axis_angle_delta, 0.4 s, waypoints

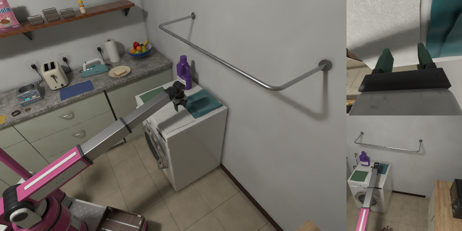R 615 866 926, 0 0 -100, 72 69 0, 59. Camera 915 -167 1860, -24 69 -68, 96 25 -9

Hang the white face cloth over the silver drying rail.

position: 0.0 0.2 -6.0; rotation: -0.15 0.00 -0.99 0.8
